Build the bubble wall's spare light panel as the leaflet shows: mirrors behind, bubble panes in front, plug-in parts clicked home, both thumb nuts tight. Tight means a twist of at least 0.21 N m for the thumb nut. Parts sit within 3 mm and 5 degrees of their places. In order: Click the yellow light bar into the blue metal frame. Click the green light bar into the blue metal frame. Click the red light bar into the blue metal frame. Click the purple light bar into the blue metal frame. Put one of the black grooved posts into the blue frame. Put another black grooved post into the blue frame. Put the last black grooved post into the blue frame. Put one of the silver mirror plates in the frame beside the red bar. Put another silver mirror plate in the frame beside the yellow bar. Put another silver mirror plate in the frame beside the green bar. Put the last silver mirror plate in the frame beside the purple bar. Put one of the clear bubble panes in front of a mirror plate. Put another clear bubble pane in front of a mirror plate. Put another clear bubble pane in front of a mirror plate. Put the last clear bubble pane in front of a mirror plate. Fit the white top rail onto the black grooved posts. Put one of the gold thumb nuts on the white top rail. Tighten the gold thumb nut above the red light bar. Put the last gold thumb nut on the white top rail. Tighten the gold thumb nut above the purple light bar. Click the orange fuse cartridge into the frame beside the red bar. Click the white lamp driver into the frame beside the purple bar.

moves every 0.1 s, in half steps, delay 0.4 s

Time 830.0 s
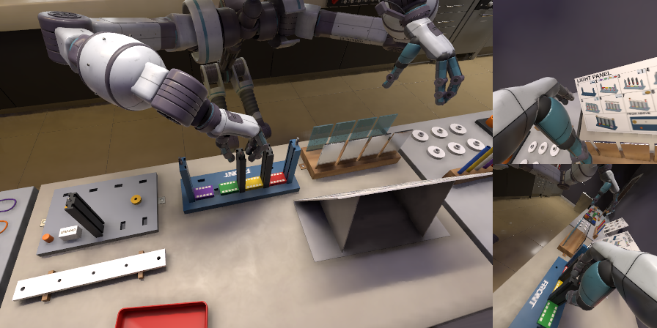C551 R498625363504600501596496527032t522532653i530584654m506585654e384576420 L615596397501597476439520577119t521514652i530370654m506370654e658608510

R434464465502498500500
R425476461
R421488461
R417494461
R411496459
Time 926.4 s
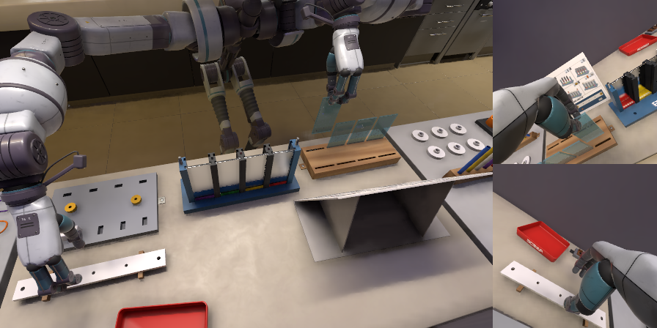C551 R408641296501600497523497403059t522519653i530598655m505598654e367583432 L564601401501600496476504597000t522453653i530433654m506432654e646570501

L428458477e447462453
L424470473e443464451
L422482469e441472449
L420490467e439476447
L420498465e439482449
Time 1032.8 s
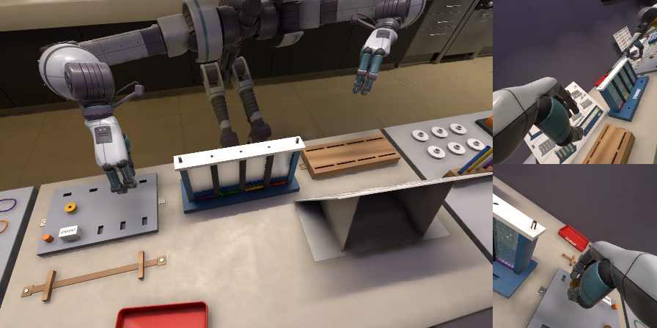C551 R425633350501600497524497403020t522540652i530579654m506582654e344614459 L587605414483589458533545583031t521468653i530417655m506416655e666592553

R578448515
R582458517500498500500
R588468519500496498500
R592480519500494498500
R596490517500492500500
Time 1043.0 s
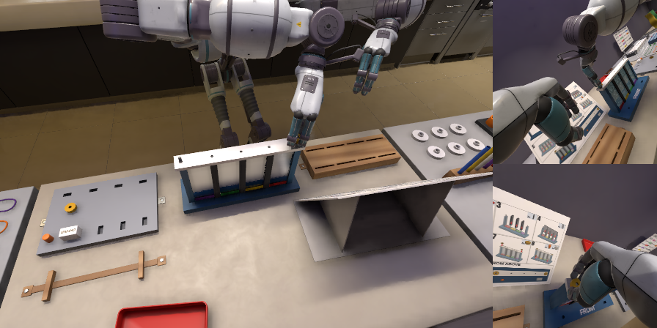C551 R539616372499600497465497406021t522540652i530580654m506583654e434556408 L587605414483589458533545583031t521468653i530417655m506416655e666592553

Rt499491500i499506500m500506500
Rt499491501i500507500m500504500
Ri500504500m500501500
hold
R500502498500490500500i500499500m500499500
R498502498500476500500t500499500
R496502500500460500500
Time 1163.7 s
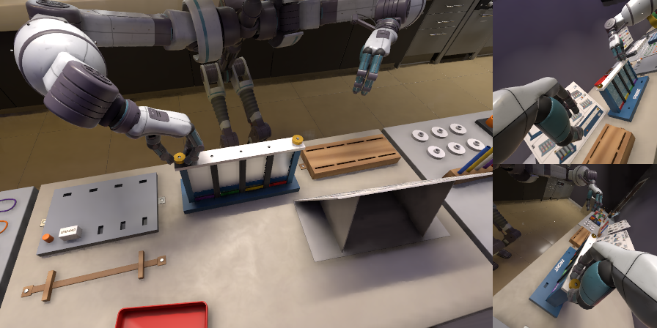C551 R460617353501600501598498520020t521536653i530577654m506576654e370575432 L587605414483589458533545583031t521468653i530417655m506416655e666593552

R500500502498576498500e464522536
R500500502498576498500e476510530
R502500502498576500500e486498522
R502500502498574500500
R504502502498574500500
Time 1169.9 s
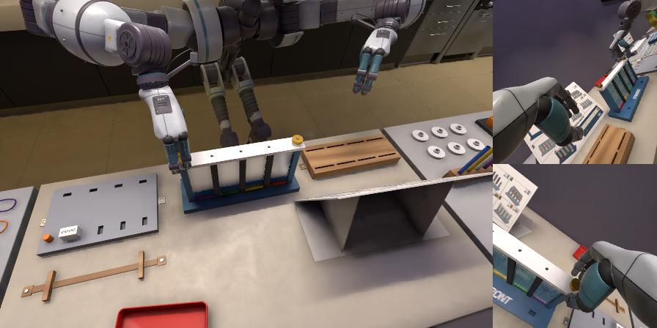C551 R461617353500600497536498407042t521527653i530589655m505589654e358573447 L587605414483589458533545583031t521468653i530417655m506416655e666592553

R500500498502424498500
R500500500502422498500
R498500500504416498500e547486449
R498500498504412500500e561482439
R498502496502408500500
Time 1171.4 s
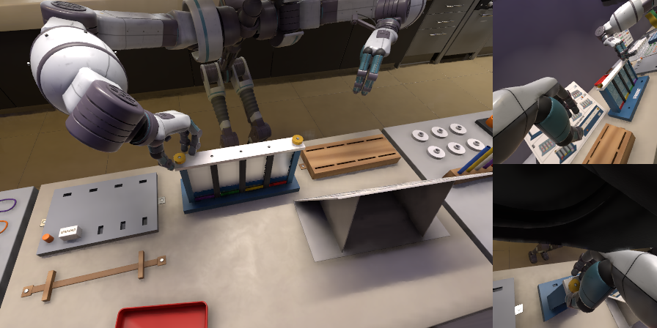C551 R460617353503600502547497588042t521527653i530589655m505589654e390571417 L587605414483589458533545583031t521468653i530417655m506416655e666592552

Rt500503500i500494500m500496500
Rt500503500i500494500m500496500
Rt500504500i500494500m500496500
Rt500504500i500499499m500496500
Rt500499500i500499499m500496500
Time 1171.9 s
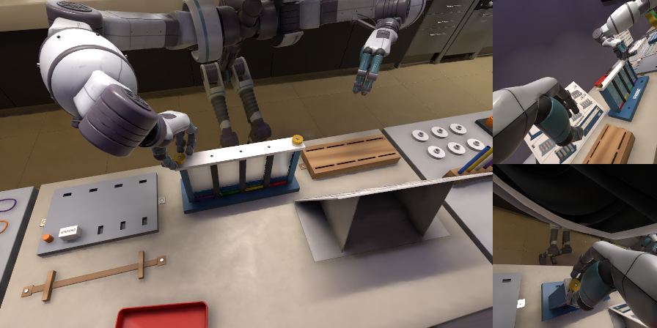C551 R459617353501600503534497594030t521532653i530581655m505584654e394570415 L587605414483589458534545583031t521468653i530417655m506416655e666592553

R500500500500506500500m500495500
R500500500500516500500i499500500m500499500
R500500502500532500500t500507499i500497499
R498500502500546500500t501512497i500493498m501498498
R498500502500560498500t501515497i500492498m501497499
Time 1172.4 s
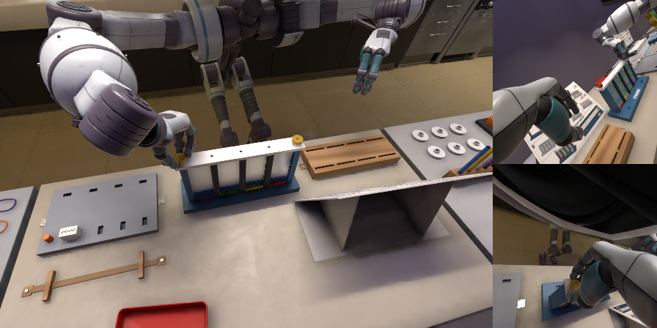C551 R459617353501600503535497594023t521534653i530578655m505578654e394570415 L587605414483589458533545583031t521468653i530417655m506416655e666592553

R500500502500570498500t502515497i499492498m500496499
R500498504500576498500t502514497m500496499
R502500504500578498500i499491497m500495498
R502500502500580498500
R502500502498578498500
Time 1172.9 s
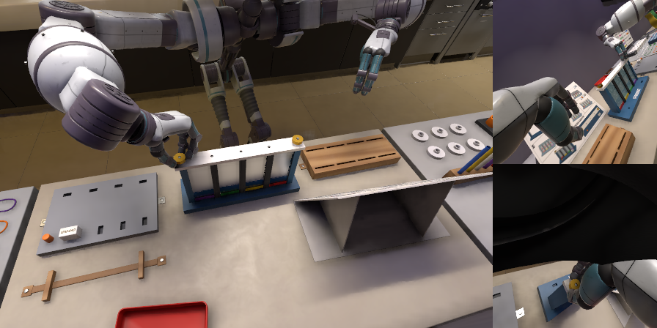C551 R460617353501600502564498577021t521536653i530577654m506578654e386571420 L587605414483589458533545583031t521468653i530417655m506416655e666592553

R502500502498578498500
R502500502498578498500
R502500502498578498500
R502500502498578498500
R502500502498578498500
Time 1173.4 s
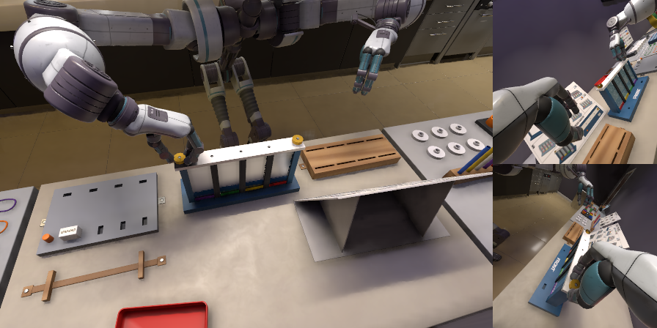C551 R460617353501600501599498514021t521536653i530577654m506577654e368575433 L587605414483589458533545583031t521468653i530417655m506416655e666592553

R502500500498576498500e478508526
R502500500496574500500t504513497
R502500500498574500500
R502500500498576500500
R502500500498576502500
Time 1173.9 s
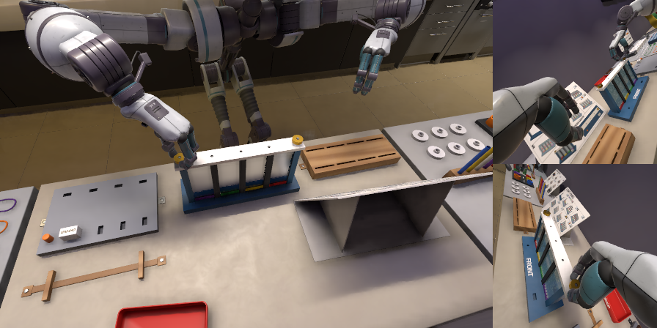C551 R461617353502600499579498439021t520536653i530577654m506577654e357579446 L587605414483589458533545583031t521468653i530417655m506416655e666592553

R504500500498578502500
R504502500498578502500
R504500500500578502500
R502502500500578502500e578420471
R502502500500580502500e586426469
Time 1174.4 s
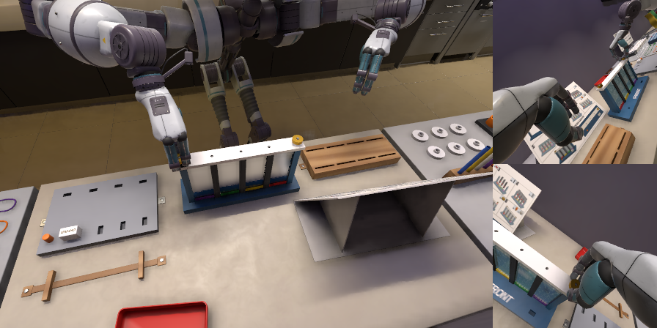C551 R461617353501600498527498404020t522536653i530577654m506577654e359571447 L587605414483589458534545583031t521468653i530417655m506416655e666592553

R502502500500580504500e592430467
R502502498500578504500
R500502498502578504500
R500502498502578502500
R500502498500580502500
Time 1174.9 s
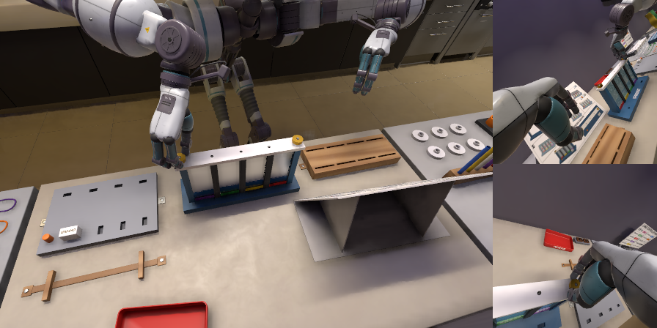C551 R461617352500600497456498410020t521537653i530578654m506578654e376550441 L587605414483589458534545583031t521468653i530417655m506416655e666592552

R500500498502580504500
R500500498502578504500
R502500500502574502500t501512496
R500500500502566502500
R500500500502554502500
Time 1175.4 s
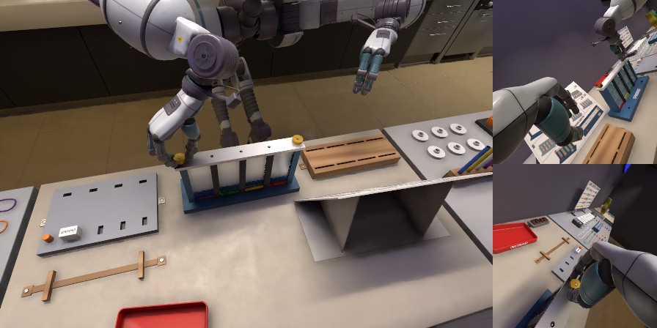C551 R461617352499600498404498471020t522537653i530578654m506577654e404537431 L587605414484589458534545583031t521468653i530417655m506416655e666592552

R500500500502538502500
R500500500502524500500
R502500500500514500500
hold
hold
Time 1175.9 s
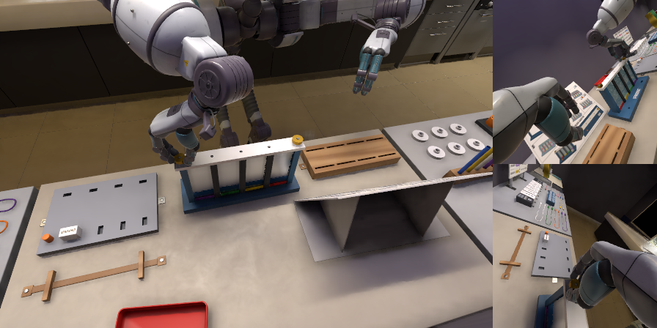C551 R460617352497600500404497526020t522537653i530578654m506577654e415537426 L587605414484589458534545583031t521468653i530417655m506416655e666592552

hold
hold
Rt500507498i500494498m500498499
Rt500501500i500499500m500499500
Rt500499500i500501500m500501500
hold
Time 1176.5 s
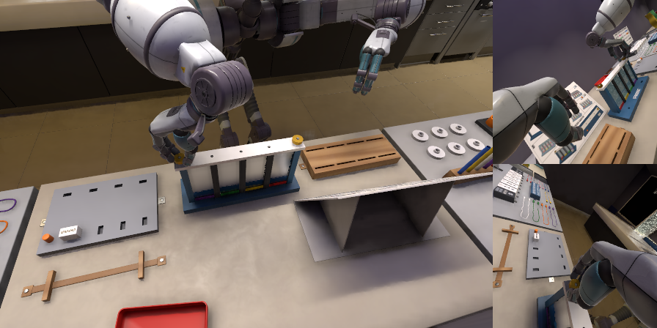C551 R460617352497600501407497538022t522536653i530579655m505578654e417538424 L587605414483589458534545583031t521468653i530417655m506416655e666592552

Rt500499500i500501500m500501500
R500500500t500499500m500501500
Rt500495500i500504500m500504500
Rt500491500i500509499m500510499
Ri500509500m500508500
Rt500497500i500505500
Ri500501500
hold
R500500500500496500500
R500498500500482500500e488502502
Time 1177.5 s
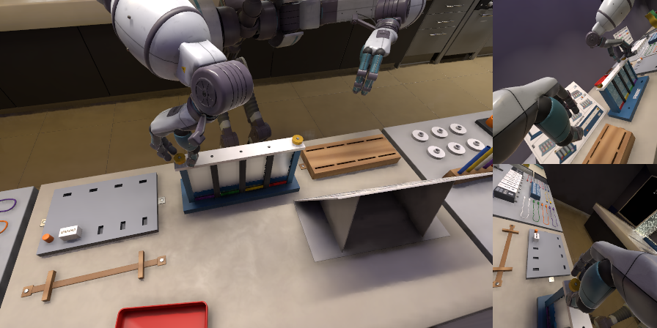C551 R460617352497600501407497538041t522527653i530589654m505588654e417538424 L587605414483589458533545583031t521468653i530417655m506416655e666592552

R500498502500464500500
R500500502500444500500
R502500502500428500500
R502498502500414500500
R502500502498408500500
R502502502498406498500
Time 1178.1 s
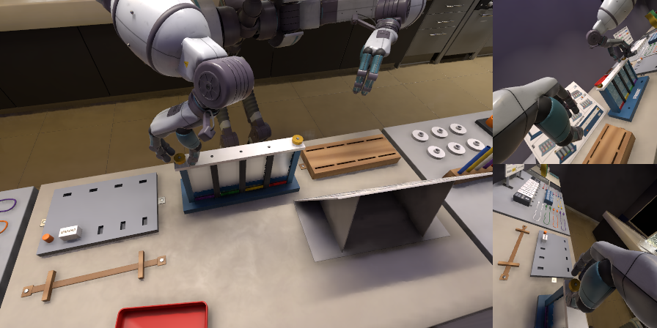C551 R460617352497600501401497512041t522528653i530589654m505589654e412537427 L587605414483589458533545583031t521468653i530417655m506416655e666592552

R502502504498404498500
R500500504498404498500e385560540
R500500504500406498500e385578538
R500502504500406498500
R500502504498406498500
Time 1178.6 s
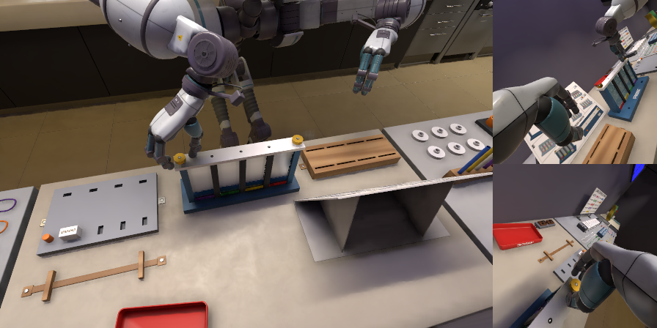C551 R461617352497600499420497440041t522528653i530589654m505589654e396539434 L587605414483589458533545583031t521468653i530417655m506416655e666592553

R498500504498408496500
R496500504500412496500
R496500502500418496500
R498500500500422496500
R498502500502426498500
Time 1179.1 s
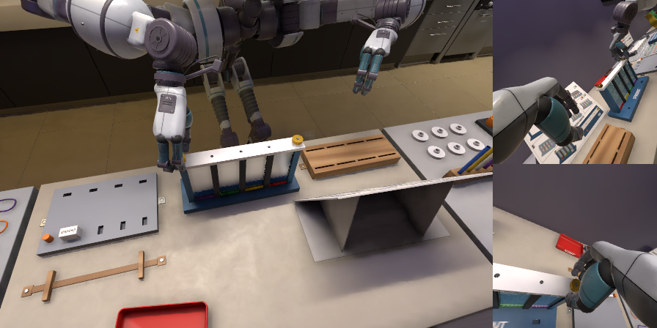C551 R462617353498600497496497400041t522528653i530589654m505589654e368558444 L587605414483589458533545583031t521468653i530417655m506416655e666593552

R496500498502426498500
R496500498502426498500
R496502498502426498500
R498502500502426498500
R498500498502422498500
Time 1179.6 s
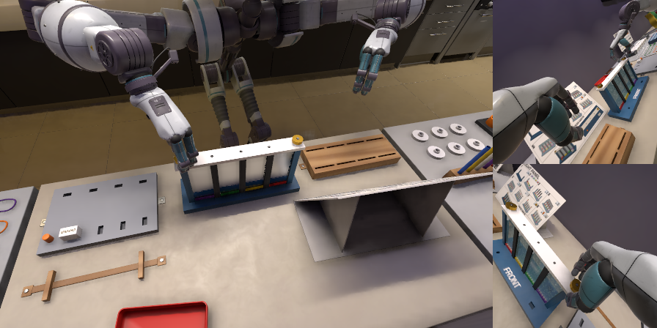C551 R461617354500600497565498424041t522528653i530589654m505589654e357577447 L587605414483589458533545583031t521468653i530417655m506416655e666593552

R498500498504418498500
R498502498504414500500
R500502496502408500500
R500502496502406500500
R500500498504404502500
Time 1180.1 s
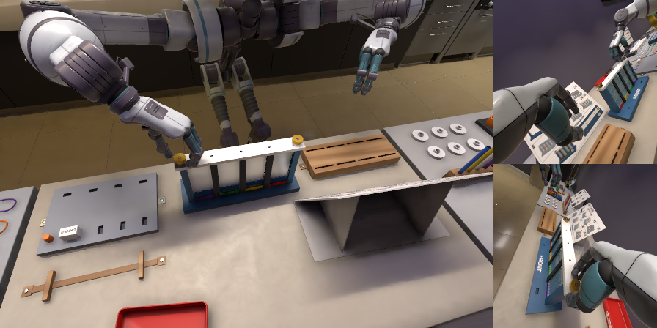C551 R460617354502600498599497486041t522528653i530589654m505589654e361578441 L587605414484589458534545583031t521468653i530417655m506416655e666592552

R502500498504408502500
R504498498502420502500
R502500498502436504500
R500498500502454504500
R498500500502470504500t499501500i500498500m500497500
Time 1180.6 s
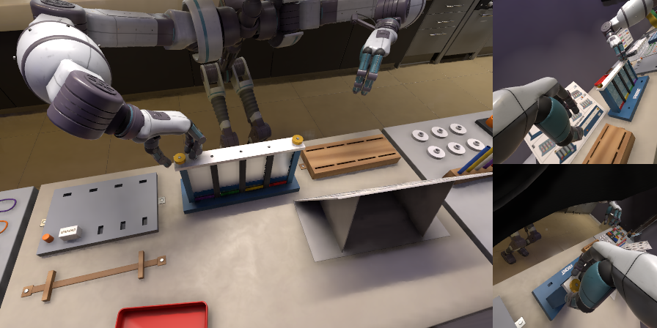C551 R459617353503600501574497567041t522528653i530589654m505589654e379572425 L587605414484589458534545583031t521468653i530417655m506416655e666592552

R498500498500484502500t499504500i500496500m500495500
R500500498500492502500m500495500
Ri500496500m500495500
Rt500503500i500496500m500495500
Rm500495500
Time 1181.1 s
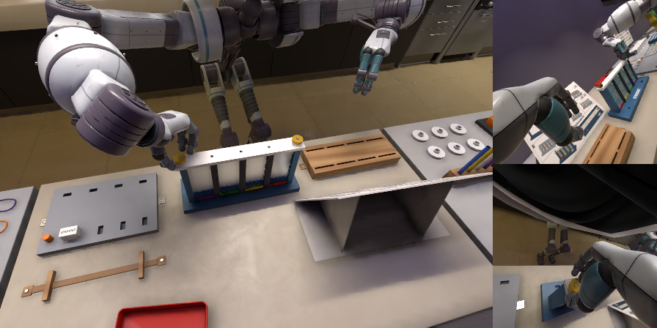C551 R459617353502600502536497593037t521529653i530587654m505586655e394569416 L587605414483589458533545583031t521468653i530417655m506416655e666592552

Rt500503500i500496500m500495500
Rt500503500i500496500m500495500
Rt500503501m500498500
R500500500500504500500t500498500i500496500m500500499
R500502502500514500500t500498500i500496500
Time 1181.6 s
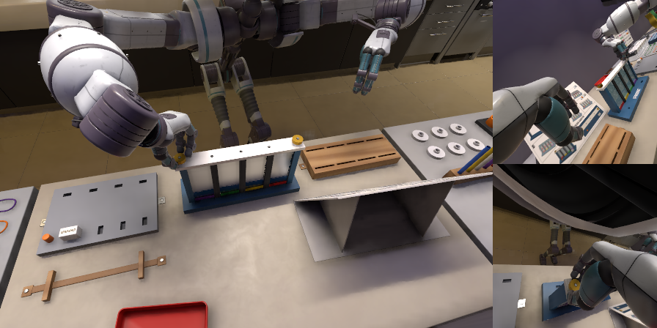C551 R459617353501600503534497594027t521533653i530582654m505579655e395569416 L587605414483589458533545583031t521468653i530417655m506416655e666592552

R500502502500528500500t500503499i500501500m501498499
R500500502500544498500t501510499i500498499m501496500
R500498500500558498500t501514497i500495498m500495499
R498498502500568498500t502516496i500492497m500494498
R498500504500576498500
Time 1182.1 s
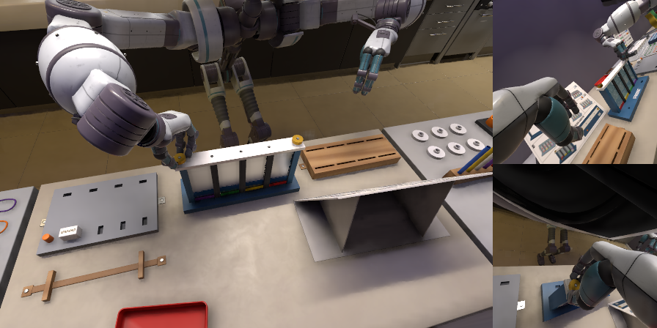C551 R460617353501600502545497589024t521533653i530577655m506577654e392569417 L587605414483589458533545583031t521468653i530417655m506416655e666593552

R500498504500578498500i499492498
R500498504500578498500
R500500504498578498500
R500498504498578498500
R500498504498578498500
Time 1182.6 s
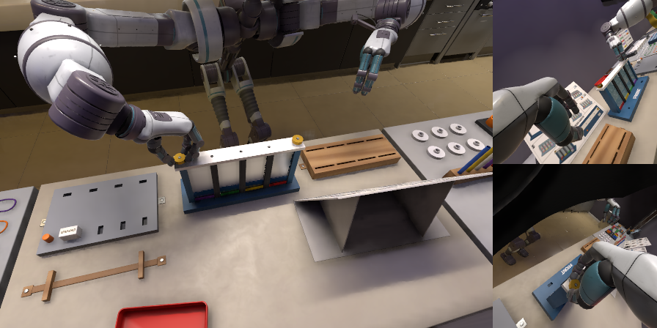C551 R460617353502600502586498551020t521536653i530577654m506577655e380571425 L587605414483589458533545583031t521468653i530417655m506416655e666593552

R502498502498578498500e447530547
R502498502498578498500e457524541
R502498502498578498500e467512538
R502498502498576500500e480502530
R504498502498574500500t502513497m501492497
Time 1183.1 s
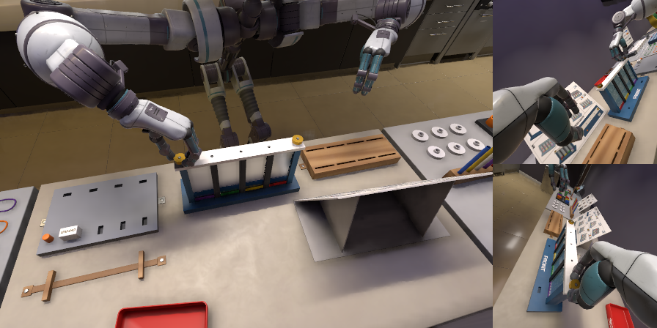C551 R460617353502600500596498473020t521536653i530577654m506577655e361578441 L587605414483589458533545583031t521468653i530417655m506416655e666592553

R504498502498574500500
R504498500498574502500
R504498500498576502500
R504498500498578502500e536434490
R502500500498578502500
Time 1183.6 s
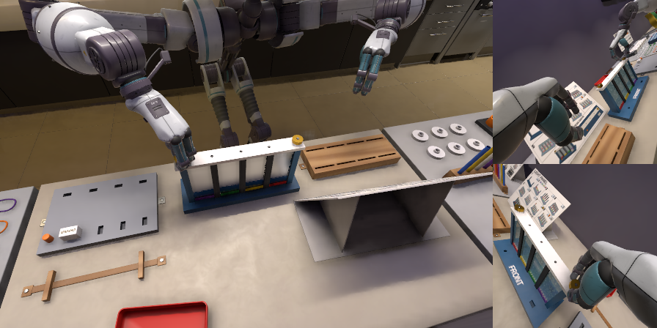C551 R461617353502600499555498417020t521536653i530577654m506577655e357576448 L587605414483589458534545583031t521468653i530417655m506416655e666593552

R502500500498578502500
R504498500500578502500
R504498500500578502500
R504500500500580504500
R504500498500580504500t509514497
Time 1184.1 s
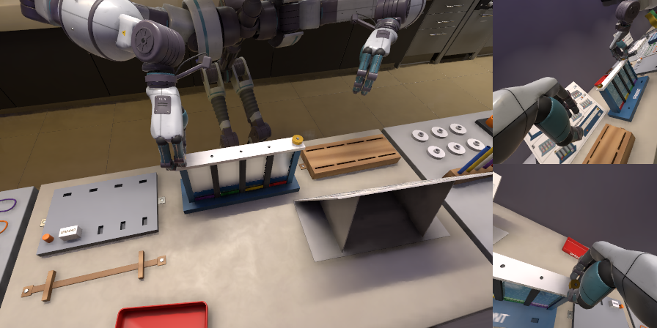C551 R461617353501600497494497400020t521536653i530577654m506577655e364562446 L587605414483589458534545583031t521468653i530417655m506416655e666592552

R504500498500580502500
R506500496500580502500t511514497i500492497m500495498
R508498494500580502500
R506498494502580502500t509512497m500498499
R504500494502578502500i499490497
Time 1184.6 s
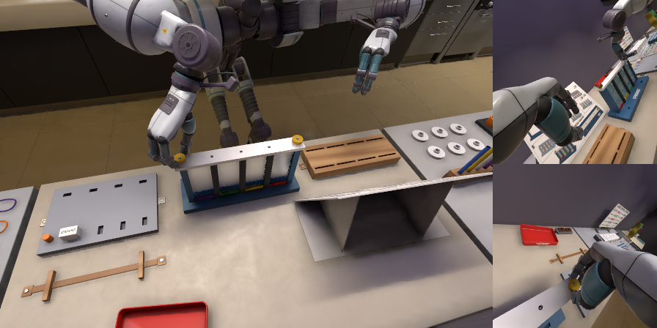C551 R460617353499600498424498435019t509537652i530578654m506574654e390540438 L586605414484589458534545583031t521468653i530417655m506416655e666592552

R502500494502576502500t507511498i499489497e569500463
R502500494500568502500t506510498e554506467
R502500492500556502500e542508475
R500500494502540502500
R498498494502528500500
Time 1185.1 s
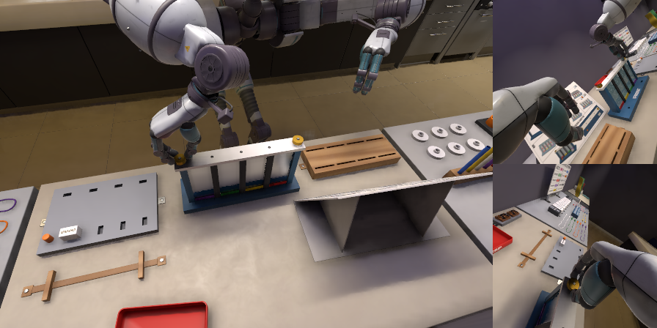C551 R461617353498600500400498503017t514539652i530580654m506573654e411535429 L587605414484589458533545583031t521468653i530417655m506416655e666592553

R498498492500516500500
Rt505511498
R498500494500502500500
hold
hold
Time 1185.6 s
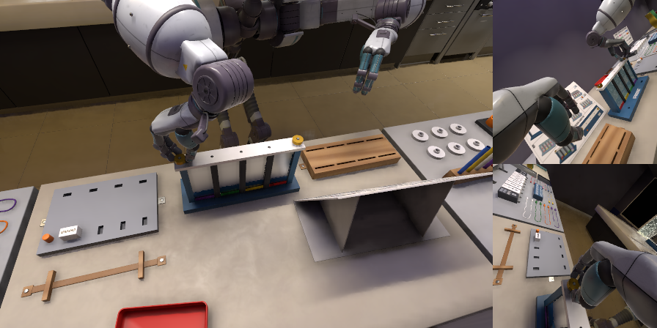C551 R461617353498600501407497537018t513538652i530580654m506573654e417537425 L587605414483589458533545583031t521468653i530417655m506416655e666592553

hold
Rt504508498i500493498m500498499
Rt501502500i500498500m500499500
Rt500499500i500501500m500501500
hold
Rt501499500i500501500
Rt501499500i500501500m500500499
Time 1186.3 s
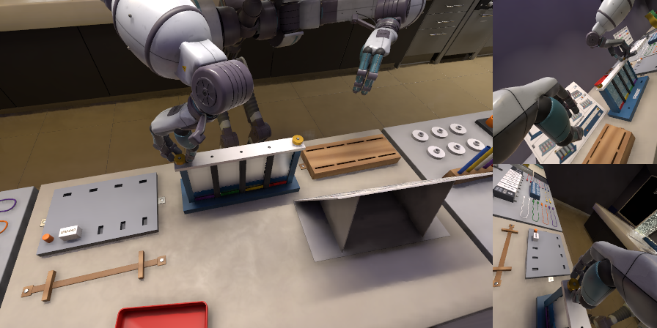C551 R461617353498600501407497538018t511538652i530580654m506574654e417537425 L587605414483589458533545583031t521468653i530417655m506416655e666592552

Rt501497500i500503500m500502499
Rt504493501i500507500m501509500
Rt506490501i500509500m501512500
Rt507493501m501513500
Rt507495501i500502500m500506500
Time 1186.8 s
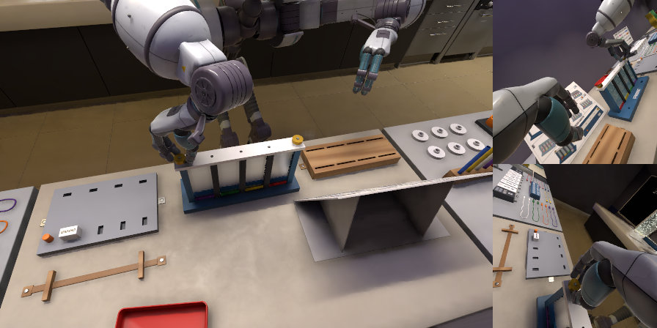C551 R460617352498600501407497538023t511536652i530582655m505577654e417537425 L587605414483589458533545583031t521468653i530417655m506416655e666592552

Rm499501500
R500500502500498500500t503499500
R502500506500486500500
R504500508500470500500
R502500506500450502500
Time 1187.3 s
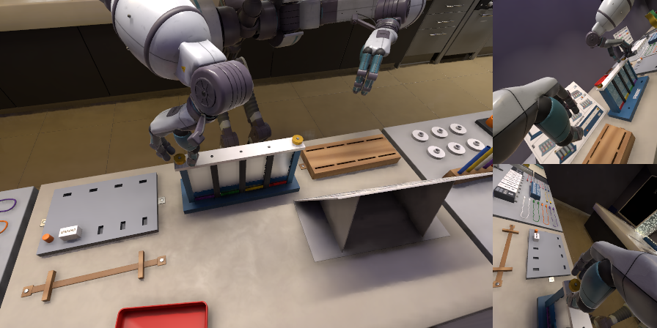C551 R460617352498600501407498538044t520526653i530590655m506591654e417537425 L587605414483589458533545583031t521468653i530417655m506416655e666592552

R500500502500434502500
R500500502500422500500
R498500502500414498500t499499500
R498500502500410500500
R498500502498410500500t499500500e397536537
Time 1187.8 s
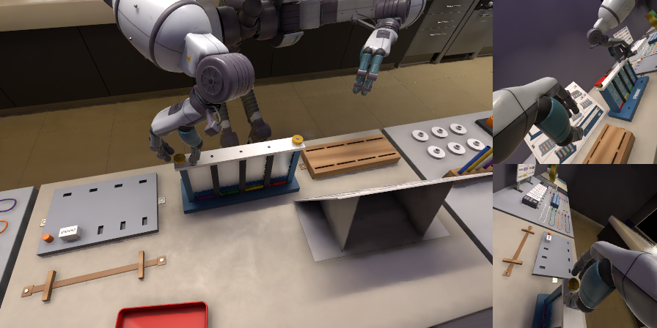C551 R461617353497600500401497510043t523526653i530590655m505590654e414535427 L587605414483589458533545583031t521468653i530417655m506416655e666592552

R498502502498410498500e389552539
R496502500498410498500e387564538
R498502500500410498500
R498502500500410498500t499500500
R498502500500410496500
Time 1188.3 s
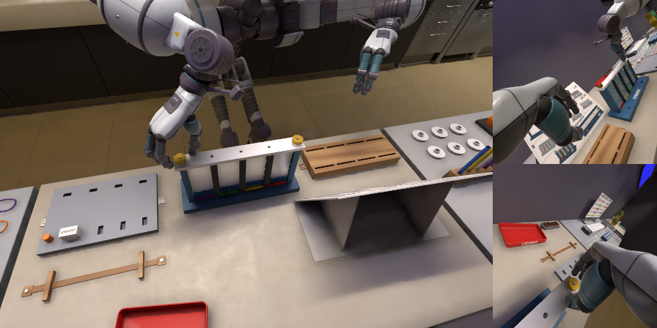C551 R461617353497600498431497428044t522526653i530590655m505590654e388541438 L587605414483589458533545583031t521468653i530417655m506416655e666592553

R496500498498412496500
R496500498498422496500
R498498498500436496500
R500498498500452498500
R500500498500468498500t500502500i500498500m500499500
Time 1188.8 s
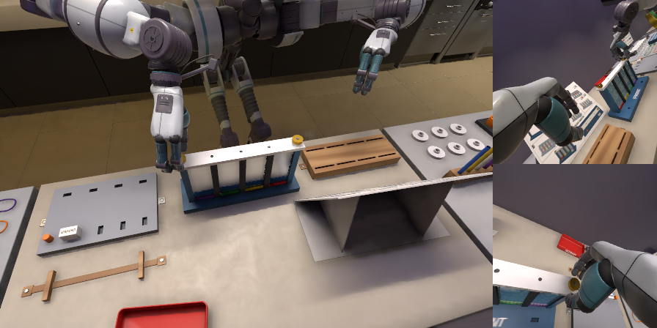C551 R460617353499600498499498400044t521526653i530590655m505590654e367558445 L587605414483589458533545583031t521468653i530417655m506416655e666592553

R500502498500482498500t500505500i500495500m500496500
Ri500495500
Rt500504500i500495500m500496500
Rt500503500i500495500m500496500
R500500500500498500500t500503500i500495500m500496501
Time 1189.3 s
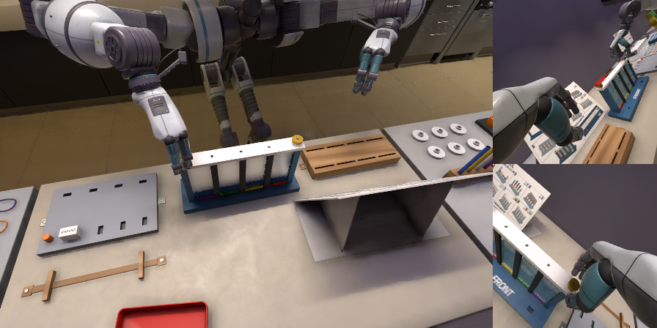C551 R460617353501600497546497411040t521528653i530588655m505589654e357574448 L587605414483589458533545583031t521468653i530417655m506416655e666592553

Rt500504500i500495500m500496501
Rt500504500i500495500m500495500
Rt500504500i500499500m500494500
R500500502500502500500t500499500m500494500
R500500502500506500500i500500499m500495500
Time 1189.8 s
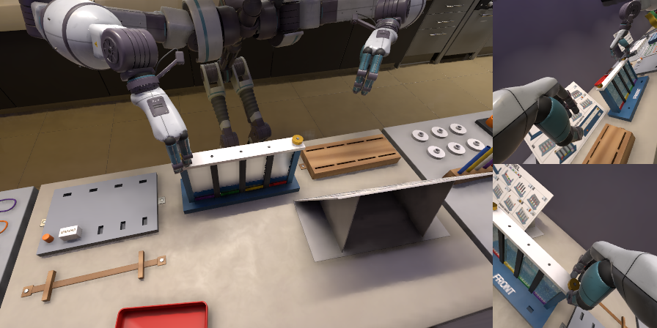C551 R460617353501600497547497412028t522533653i530581655m505583655e357574448 L587605414483589458533545583031t521468653i530417655m506416655e666592553

R500500500500508500500t500501499i500497499m500499499
R500500502502512500500t501513497i500490498m501496498
R500500502500518500500t502522494i499485496m501493497
R500500502500522500500t503525492i499482494m501491496
R500500502500524500500t503527491i499481493m500490496
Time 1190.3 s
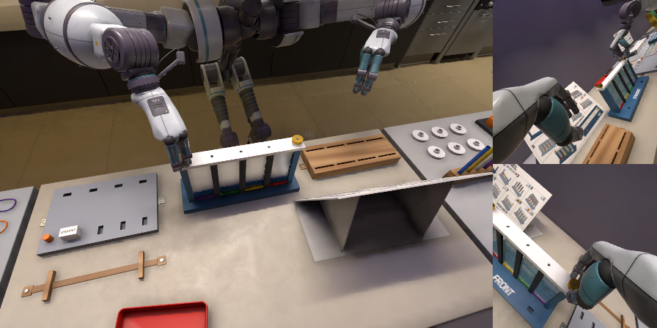C551 R460617353501600497545497411024t521534653i530580655m505576655e357574448 L587605414483589458533545583031t521468653i530417655m506416655e666592553

R498500502500526500500
R498498502500526500500
R500498502500522502500
R500498500500518502500e512484494
R500498500500514500500
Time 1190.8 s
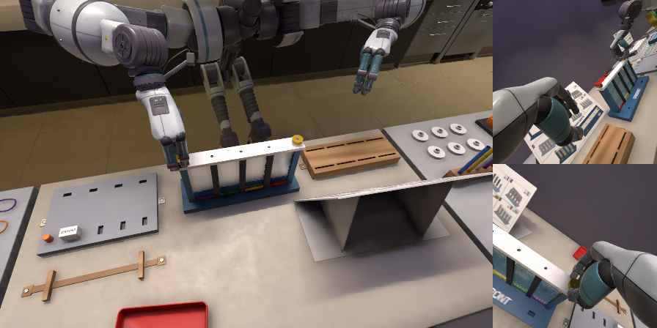C551 R460617353501600497528497404019t521537652i530578655m505576654e358570448 L587605414483589458533545583031t521468653i530417655m506416655e666592553

R500498502500510500500
R498498502
hold
hold
hold
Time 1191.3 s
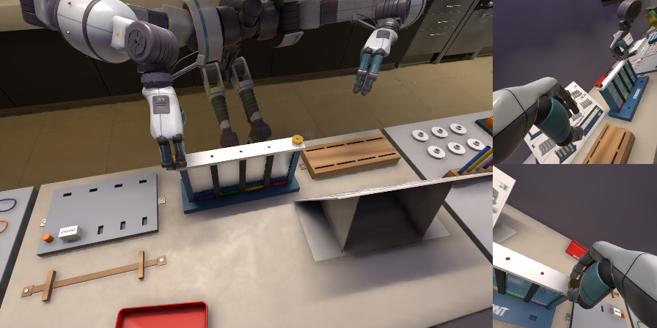C551 R460617353501600497510497401019t521537653i530578655m505575654e361566447 L587605414483589458533545583031t521468653i530417655m506416655e666592553

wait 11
R498498502500510500500
R500498502500522500500t503523493i499483494m501493497
R500498502500534502500t502520494i499484495
R500498502500546502500t502519495i499485496m501494498
R500498502500556500500t502517495i499486496
R500498502500564500500
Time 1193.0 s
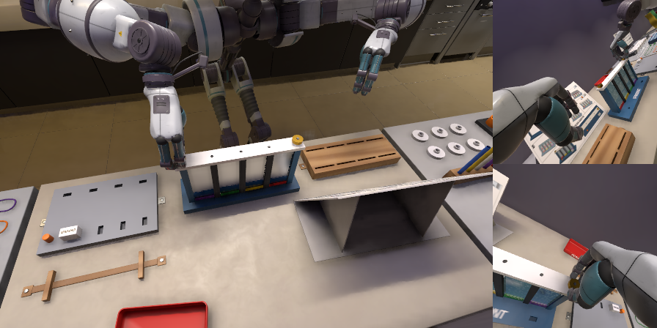C551 R460617353501600497504497400019t521538653i530578655m505575654e362565447 L587605414483589458533545583031t521468653i530417655m506416655e666592553

R500500500500568502500t502516495m501495497
R502498500502568502500t501516496
R502498502502566502500t501516496m500495498
R500498500500566502500
R500498500500566502500
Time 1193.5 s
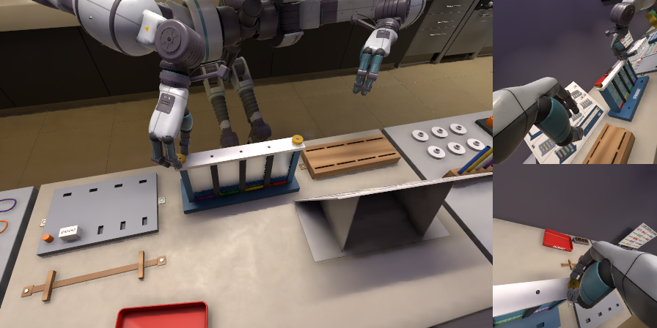C551 R460617353500600497451497413020t522537653i530579655m506575654e378547442 L587605414483589458534545583031t521468653i530417655m506416655e666592552

R500500502502566502500t502516496i500487496
R500500500502566502500t502515496m501496498
R502500500502566502500
R502500500502566502500e562498469
R500498500502564502500e552504471
